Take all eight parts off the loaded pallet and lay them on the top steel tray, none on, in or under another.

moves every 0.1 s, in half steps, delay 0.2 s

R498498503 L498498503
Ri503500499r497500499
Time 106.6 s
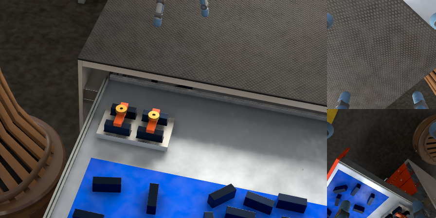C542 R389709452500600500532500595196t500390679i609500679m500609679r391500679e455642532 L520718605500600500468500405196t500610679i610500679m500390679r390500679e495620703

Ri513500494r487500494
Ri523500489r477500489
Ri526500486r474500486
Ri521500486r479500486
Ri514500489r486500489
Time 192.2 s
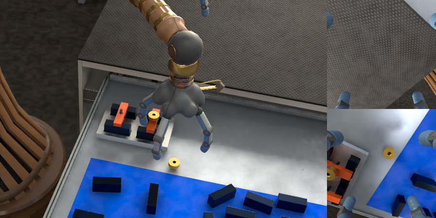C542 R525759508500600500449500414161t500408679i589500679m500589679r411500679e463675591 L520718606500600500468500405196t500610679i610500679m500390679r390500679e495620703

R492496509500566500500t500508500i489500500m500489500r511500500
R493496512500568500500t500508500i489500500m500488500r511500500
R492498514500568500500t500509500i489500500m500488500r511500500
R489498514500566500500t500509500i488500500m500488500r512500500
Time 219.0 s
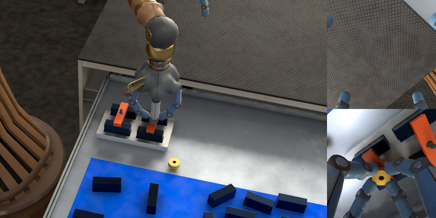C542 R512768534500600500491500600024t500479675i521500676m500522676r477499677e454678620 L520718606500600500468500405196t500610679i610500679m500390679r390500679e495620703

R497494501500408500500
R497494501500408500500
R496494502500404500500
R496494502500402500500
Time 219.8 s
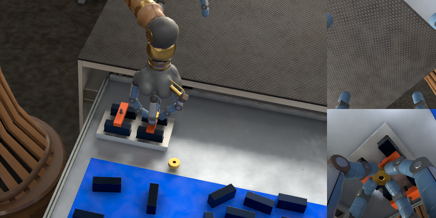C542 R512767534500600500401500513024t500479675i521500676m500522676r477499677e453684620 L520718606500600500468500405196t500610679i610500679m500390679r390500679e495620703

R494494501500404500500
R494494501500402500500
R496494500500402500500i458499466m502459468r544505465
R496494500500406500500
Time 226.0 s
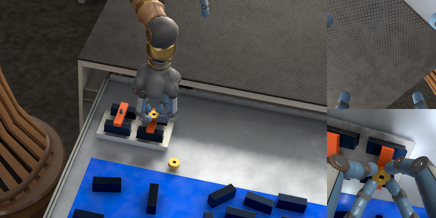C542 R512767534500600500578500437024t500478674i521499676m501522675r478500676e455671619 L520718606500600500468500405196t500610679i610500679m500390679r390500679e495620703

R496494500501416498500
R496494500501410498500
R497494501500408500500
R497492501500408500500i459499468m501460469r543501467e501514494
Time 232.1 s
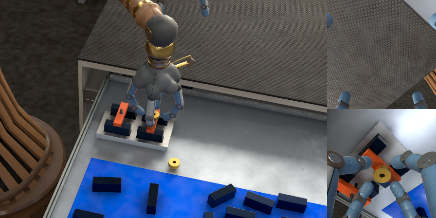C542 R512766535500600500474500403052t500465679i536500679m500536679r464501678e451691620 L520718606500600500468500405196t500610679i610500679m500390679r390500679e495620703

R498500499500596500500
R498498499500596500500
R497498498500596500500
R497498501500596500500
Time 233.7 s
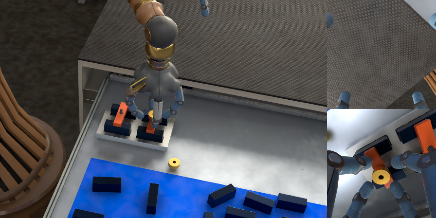C542 R512767534501600500498500600052t500465679i536500679m500536679r464501678e454677620 L520718606500600500468500405196t500610679i610500679m500390679r390500679e495620703

R498498499500592500500
R497500498502592501500e505500489
R497500498502592501500
R497500498500592500500
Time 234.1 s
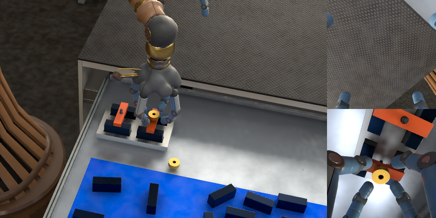C542 R512767534500600500564500577052t500465679i536500679m500536679r464501678e454675620 L520718606500600500468500405196t500610679i610500679m500390679r390500679e495620703

R497500498500592500500
R498498499500592500500
R498498499500592500500
R498500499500590500500
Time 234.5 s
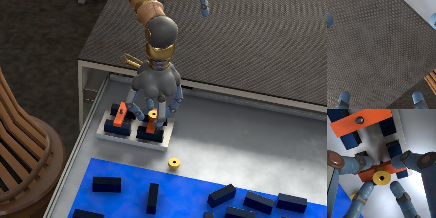C542 R512767534500600500599500517052t500465679i536500679m500536679r464501678e455673619 L520718606500600500468500405196t500610679i610500679m500390679r390500679e495620703

R497500498500584500500
R497498498500574500500
R497498498501558498500
R498500499501540498500
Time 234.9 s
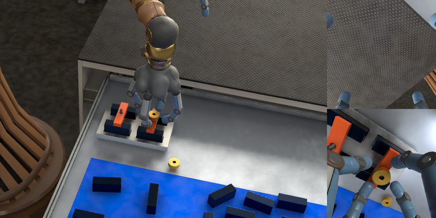C542 R512767534500600500588500453052t500465679i536500679m500536679r464501678e455671619 L520718606500600500468500405196t500610679i610500679m500390679r390500679e495620703

R498500499500520500500
hold
hold
Rt500503500i497500500m500498500r502499500
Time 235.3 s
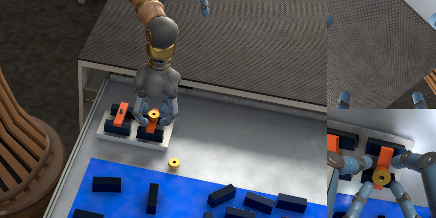C542 R512767534500600500573500432052t500465679i536500679m500536679r464501678e455671618 L520718606500600500468500405196t500610679i610500679m500390679r390500679e495620703

Rt500505500i495500500m500495500r504499500
Rt500505500i495500500
Rt500505500i494500500m500495500r504500500
Rt500505500i494500500m500495500r504500500
Rt500505500i494500500m500495500r504500500
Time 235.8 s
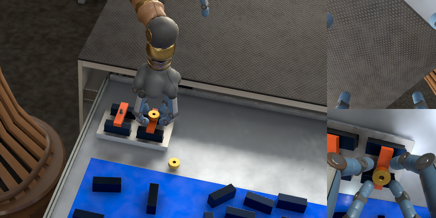C542 R512767534500600500574500432044t500469679i532500679m500532679r467500679e455671618 L520718606500600500468500405196t500610679i610500679m500390679r390500679e495620703

Rt500505500i494500499m500495500r504500500
Rt500505500i494500499m500495500r504500500
Rt500505500i495500500m500495500r504500500
Rt500500499i500499500m500495500r505500500
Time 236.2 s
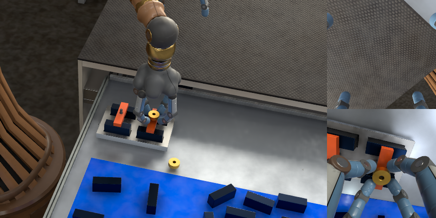C542 R512767534500600500574500432032t500475679i525500679m500527679r472500679e455671618 L520718606500600500468500405196t500610679i610500679m500390679r390500679e495620703

R497498498t500499499i501500499m500500499r505500500
Rt500502499i497500499m500497499r501500500
Rt500508498i490500496m499491496r506500497
Rt500511496i484500493m499485493r510500494
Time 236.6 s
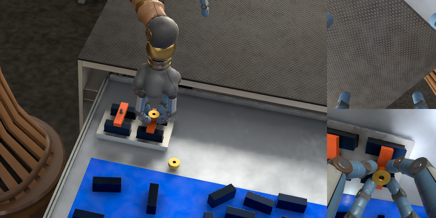C542 R512767534500600500574500432029t500476679i524500679m500524680r476500679e455671618 L520718606500600500468500405196t500610679i610500679m500390679r390500679e495620703

R496498500500498500500r511500494
R497498498500486500500m500486493e500512496
R497498498500470500500
R496498500500450500500t500510495i486499493m501485492r512501494
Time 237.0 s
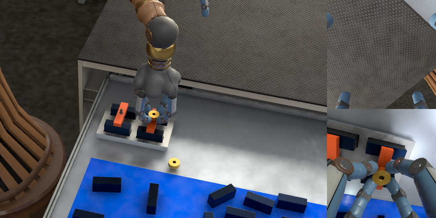C542 R512767534500600500574500433026t500478679i522500679m500524679r477500678e455671619 L520718606500600500468500405196t500610679i610500679m500390679r390500679e495620703

R496498500500432500500t500511494i484499492m501483491r514501493
R497498498500418500500t500512494i482499491m501481490r516501492
R497498498501410498500t500513493i482499490r516500491
R497498498501408498500e499518494
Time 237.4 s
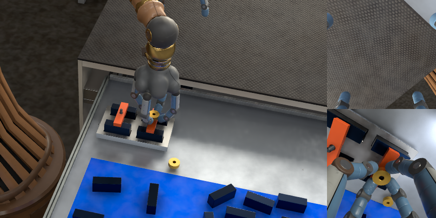C542 R512767534500600500593500464026t500478679i522500679m500523679r477500678e455672619 L520718606500600500468500405196t500610679i610500679m500390679r390500679e495620703

R498496499500408500500
R498496499498408499500
R498496499498408499500
R498496499500408500500
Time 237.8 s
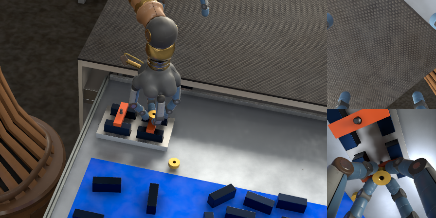C542 R512767534500600500595500531025t500478679i522500679m500523679r477500678e455674619 L520718606500600500468500405196t500610679i610500679m500390679r390500679e495619703

R498496499500408500500
R498496499500408500500
R497496501500408500500
R497496501501408498500
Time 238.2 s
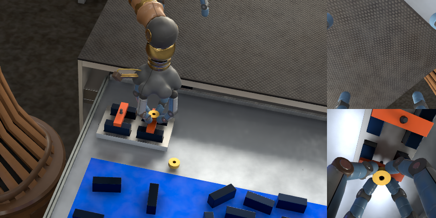C542 R512767534500600500552500585025t500478679i522500679m500523679r477500678e454676619 L520718606500600500468500405196t500610679i610500679m500390679r390500679e495619703

R497496501501406498500
R497496501500406500500e499518497
R496496502498408499500
R494496501501408498500
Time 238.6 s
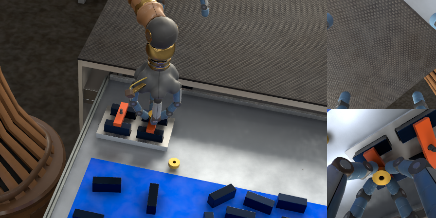C542 R512767534500600500484500599025t500478679i522500679m500523679r477500678e454677619 L520718606500600500468500405196t500610679i610500679m500390679r390500679e495619703

R496496500500406500500
R497496501500406500500e498522492
R496496502500404500500m502482490
R496496502500402500500
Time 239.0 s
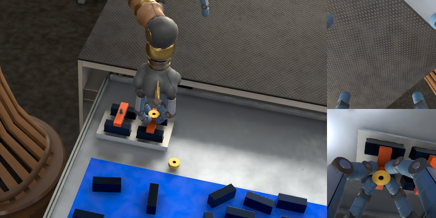C542 R512767534500600500423500564025t500478679i522500679m500523679r477499678e454680620 L520718606500600500468500405196t500610679i610500679m500390679r390500679e495620703

R497496501501404498500
R494496501503404499500
R494496501502404501500
R496496500500404500500
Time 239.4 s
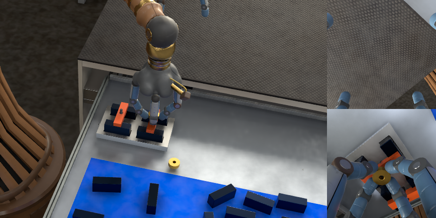C542 R512767534500600500400500496025t500478679i522500679m501523679r477500678e452684620 L520718606500600500468500405196t500610679i610500679m500390679r390500679e495620703

R496496500500402500500
R496496500500402500500
R496496500500406500500e500524488
R496496500502414501500
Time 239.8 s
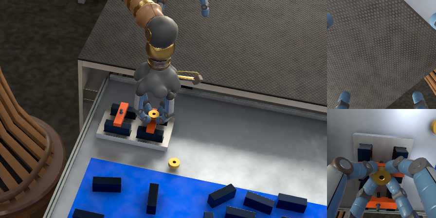C542 R512767534500600500423500437025t500478679i523500679m501523679r477500678e452687620 L520718606500600500468500405196t500610679i610500679m500390679r390500679e495620703

R496496500502426501500
R496496500500444500500
R497496498500462500500
R497496498500482500500
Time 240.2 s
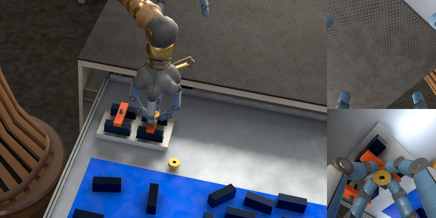C542 R512767534500600500487500401025t500478679i523500679m501523679r477500678e451692620 L520718606500600500468500405196t500610679i610500679m500390679r390500679e495620703

Ri481501490m499481490r515499492
hold
hold
Rt501509496i487500494m500486494r510499495
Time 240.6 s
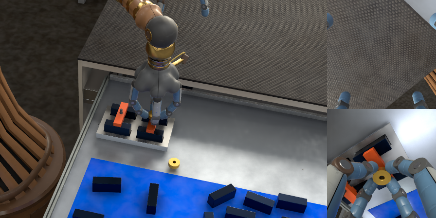C542 R512767534500600500504500400025t500478679i522500679m501523679r477500678e451693620 L520718606500600500468500405196t500610679i610500679m500390679r390500679e495620703

Rt500503499i496500499m500496499r503500499
Rt500499500i501500500m500501500r499500500
Rt500499500i501500500r499500500
Rt500498499i502500499m500502499r498500499
Rt500498499i502500499m500502499r498500499
Rt500494499i506500499m500506499r494500500
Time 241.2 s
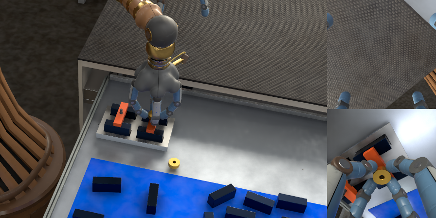C542 R512767534500600500504500400030t500476680i525500680m501525680r476500678e451692620 L520718606500600500468500405196t500610679i610500679m500390679r390500679e495620703

Rt500493500i507500500m499506500r493500501
Ri505500500r495500501
hold
hold
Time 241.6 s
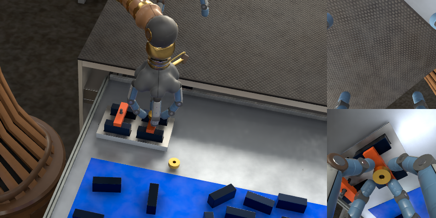C542 R512767534500600500504500400041t500470679i530500679m501530679r470500678e451692619 L520718606500600500468500405196t500610679i610500679m500390679r390500679e495620703

hold
R496498500500514500500
R496498500500532500500
R498500499500550500500
R498500499500568500500
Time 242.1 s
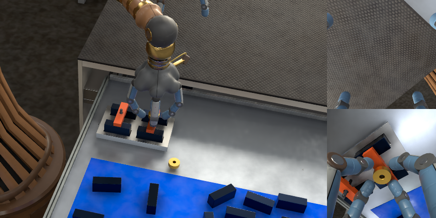C542 R512767534500600500500500400044t500468679i531500679m500532679r469500679e451692620 L520718606500600500468500405196t500610679i610500679m500390679r390500679e495620703

R497498498501582498500
R497498498501592498500
R497498498500596500500
R498498499500596500500e505492491
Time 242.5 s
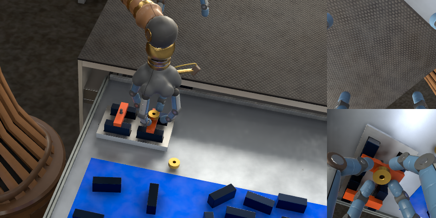C542 R512767534500600500445500417044t500468679i531500679m500532679r469500679e452689620 L520718606500600500468500405196t500610679i610500679m500390679r390500679e495620703

R498498499500596500500
R497498498500596500500
R496498500500596500500
R497498501500594500500
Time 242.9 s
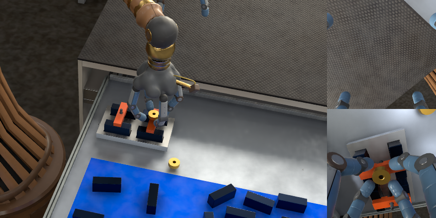C542 R512767534500600500403500476044t500468679i532500679m500532679r469500679e452685620 L520718606500600500468500405196t500610679i610500679m500390679r390500679e495620703

R497498501500594500500
R498498499500594500500
R497498498500594500500
R496498500500594500500e504496493
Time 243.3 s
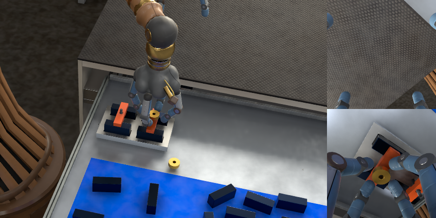C542 R512767534500600500408500538044t500468679i532500679m500532679r469500679e453681620 L520718606500600500468500405196t500610679i610500679m500390679r390500679e495620703

R498498499500592500500
R500498500500592500500
R498498499500592500500
R496498500500592500500
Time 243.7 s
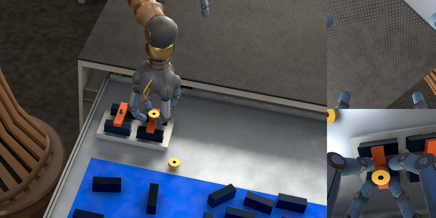C542 R512767534500600500464500593044t500468679i532500679m500532679r469500679e454679620 L520718606500600500468500405196t500610679i610500679m500390679r390500679e495620703

R497498498500592500500
R498498499500592500500
R498500499500592500500e505502489
R498500499500592500500
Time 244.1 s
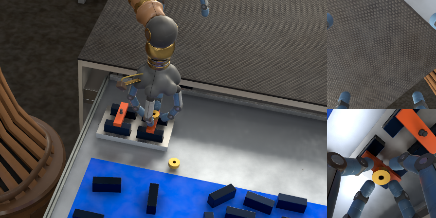C542 R512767534500600500533500594044t500468679i532500679m500532679r469500679e454676620 L520718606500600500468500405196t500610679i610500679m500390679r390500679e495620703

R496500500500592500500
R496498500500592500500
R497498498500592500500
R498498499501592498500
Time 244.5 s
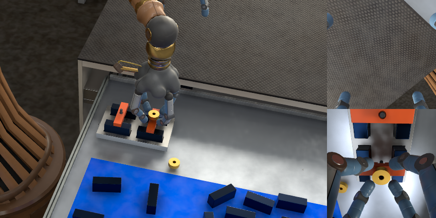C542 R512767534500600499586500550044t500468679i532500679m500532679r469500679e455674619 L520718606500600500468500405196t500610679i610500679m500390679r390500679e495620703

R498498499501592498500
R497498498500590500500e504504490
R497498498500584500500
R497500501501574498500
